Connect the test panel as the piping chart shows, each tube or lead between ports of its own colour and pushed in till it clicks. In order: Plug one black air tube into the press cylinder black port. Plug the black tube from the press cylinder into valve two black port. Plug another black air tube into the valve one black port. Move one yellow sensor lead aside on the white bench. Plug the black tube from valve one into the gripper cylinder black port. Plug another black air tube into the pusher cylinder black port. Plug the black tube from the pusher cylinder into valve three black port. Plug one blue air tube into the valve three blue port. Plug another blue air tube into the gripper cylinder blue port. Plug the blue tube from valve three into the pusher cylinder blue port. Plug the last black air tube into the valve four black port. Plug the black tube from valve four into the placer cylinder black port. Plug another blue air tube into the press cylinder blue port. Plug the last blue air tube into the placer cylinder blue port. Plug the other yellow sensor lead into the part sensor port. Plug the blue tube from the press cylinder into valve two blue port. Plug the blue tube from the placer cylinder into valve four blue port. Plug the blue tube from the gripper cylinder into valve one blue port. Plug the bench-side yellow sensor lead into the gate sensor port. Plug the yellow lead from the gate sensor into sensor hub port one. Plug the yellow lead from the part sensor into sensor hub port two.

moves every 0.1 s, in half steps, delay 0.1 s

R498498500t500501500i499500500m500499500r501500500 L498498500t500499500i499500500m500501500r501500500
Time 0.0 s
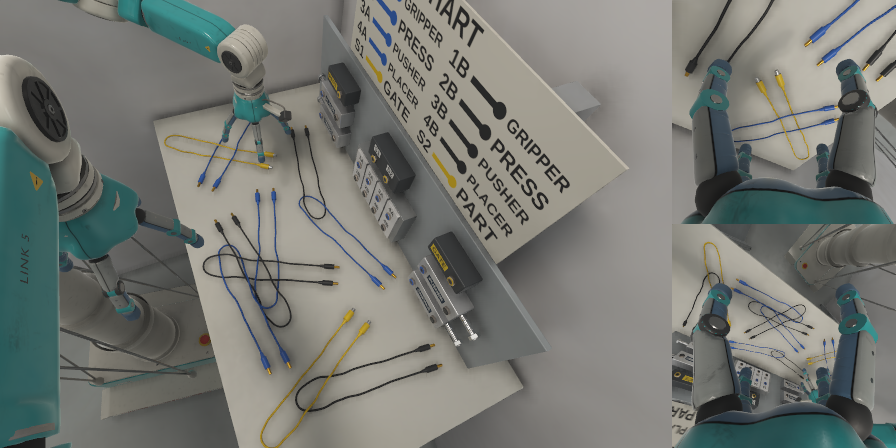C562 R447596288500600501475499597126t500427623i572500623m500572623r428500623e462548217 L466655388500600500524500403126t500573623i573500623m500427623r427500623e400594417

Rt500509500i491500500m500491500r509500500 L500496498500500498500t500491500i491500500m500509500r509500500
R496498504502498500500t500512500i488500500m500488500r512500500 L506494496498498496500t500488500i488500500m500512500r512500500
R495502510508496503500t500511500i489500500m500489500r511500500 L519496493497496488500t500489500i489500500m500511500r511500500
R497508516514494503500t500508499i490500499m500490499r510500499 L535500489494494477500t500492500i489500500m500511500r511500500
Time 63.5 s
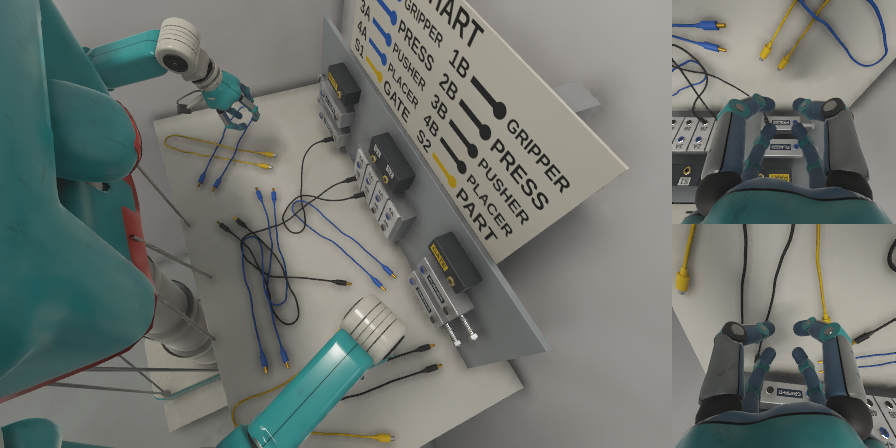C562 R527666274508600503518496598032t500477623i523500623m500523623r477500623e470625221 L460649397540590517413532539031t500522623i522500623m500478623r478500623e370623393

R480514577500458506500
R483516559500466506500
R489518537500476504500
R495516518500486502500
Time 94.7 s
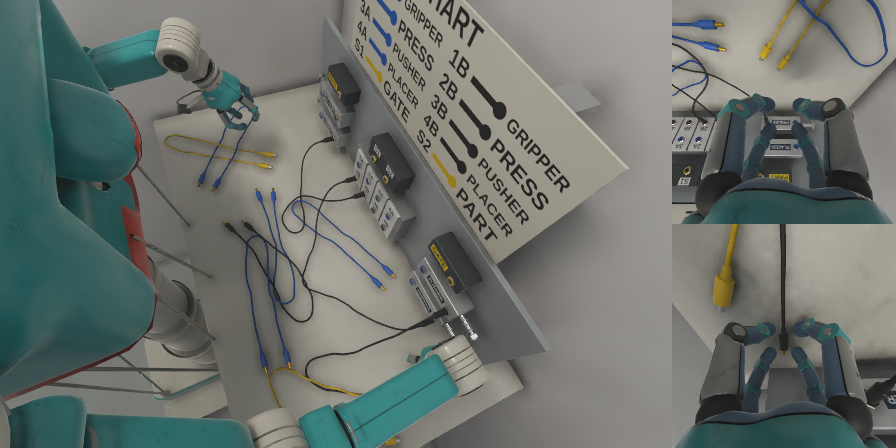C562 R565684264516599507542487590030t500478623i522500623m500522623r478500623e492615232 L460649397540590517413532539031t500522623i522500623m500478623r478500623e370623393

R500502500
hold
hold
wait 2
Rt500505500i495500500m500494500r505500500
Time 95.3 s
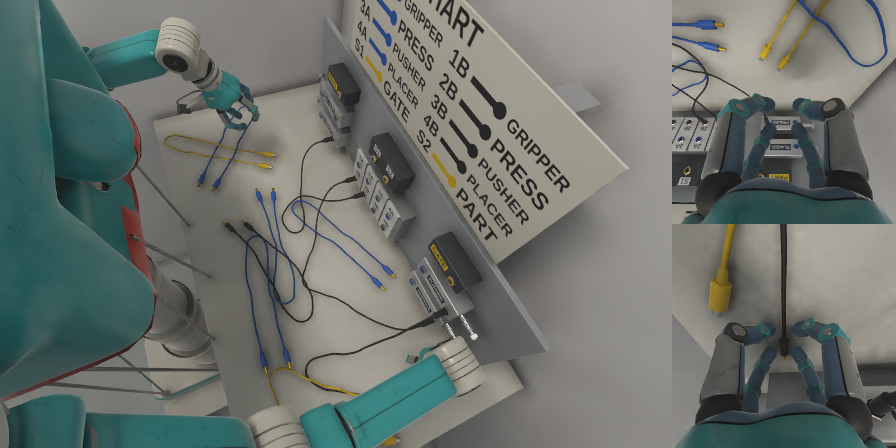C562 R565685264516599506542488590030t500479623i522500623m500522623r478500623e492615232 L460649397540590517413532539031t500522623i522500623m500478623r478500623e370623393

R498500500
Rt500505500i495500500m500494500
Rt500505500i495500500m500494499r505500500
Rt500505500i495500500m500494499r505500500
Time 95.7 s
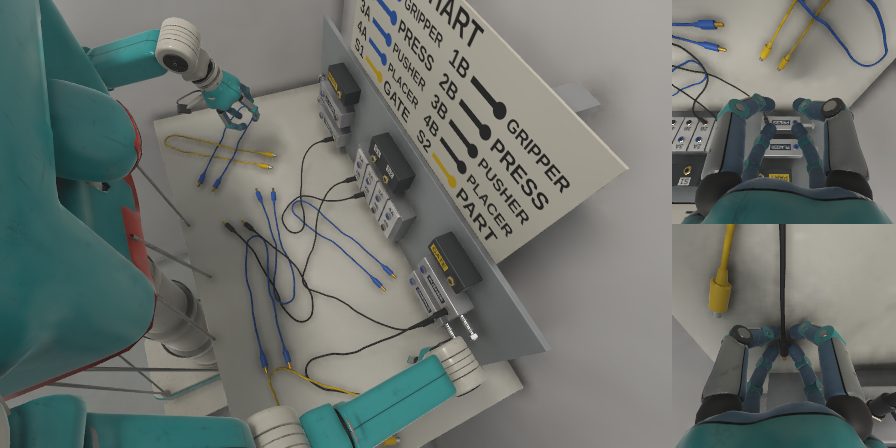C562 R564686264516599506542487590020t500483623i517500623m500517624r482500623e492615232 L460649397540590517413532539031t500522623i522500623m500478623r478500623e370623393

R500498500t500505500i495500500m500494500r505500500
R500498500500502500500t500505500i495500500m500499500r501500500
Rt500499500i495500500r499500500
Ri495500500m500500499
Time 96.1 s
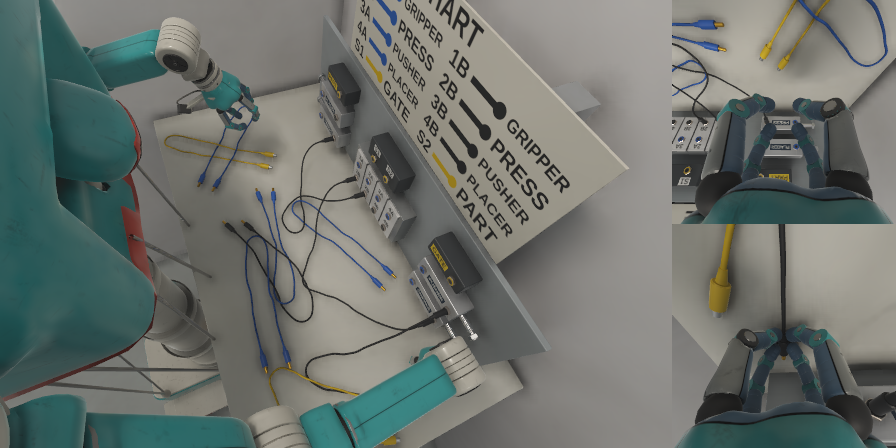C562 R565686264516599506543487590012t500488624i512500623m500514624r485500624e492615232 L460649397540590517413532539031t500522623i522500623m500478623r478500623e370623393

Rt500505498i495500497m500492497r507500497
Rt500509496i491500494m500487494r513500494
Rt500510496i490500494m500486494r514500494
Rt500508497i492500496m500489495r511500496
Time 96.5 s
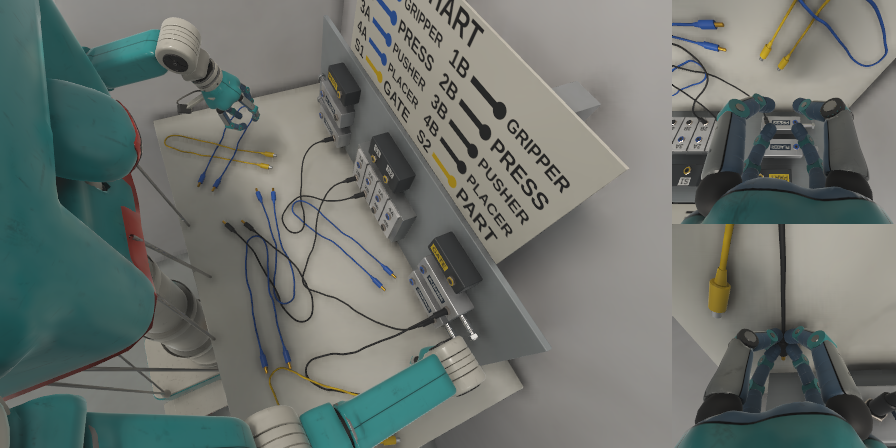C562 R565686264516599506543487589010t500489623i509500622m500512623r485500623e492615232 L460649397540590517413532539031t500522623i522500623m500478623r478500623e370623393

Rt500508496i492500495m500488494r512500494
Rt500509495i491500495m500486493r513500493
Rt500510495i489500494m500485492r515500492
Rt500510495i489500494m500483491r516500492
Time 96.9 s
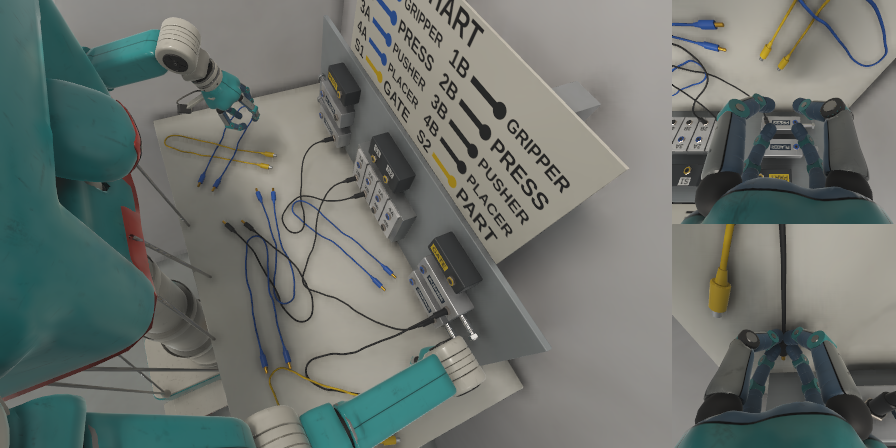C562 R565686264516599506543487589009t500490623i508500622m500512624r486500624e492615232 L460649397540590517413532539031t500522623i522500623m500478623r478500623e370623393

Rt500511494i487500493m500482490r517500491
Rt500512493i486500492m500481489r519500490
Ri485500491m500480488r520500489
Rt500513492i484500490m500479487r521500488
Rt500514492i483500489m500477486r522500487
Ri482500488m500476485r523500486
Rt500515491i481500487m500475484r524500485
Rt500515490i480500485m500474482r525500483
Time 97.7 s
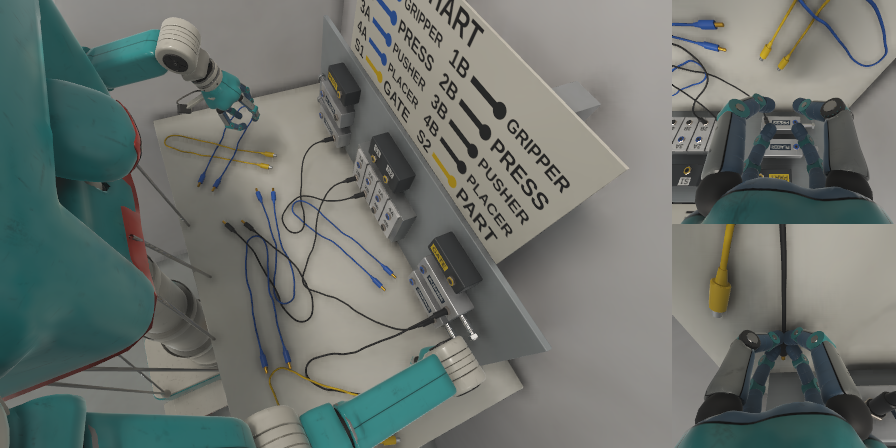C562 R565685264516599506543487589007t500492622i508500622m500512624r486500624e492615232 L460649397540590517413532539031t500522623i522500623m500478623r478500623e370623393

R498496500
R498490500
R500470500502500498500
R498444500504500498500
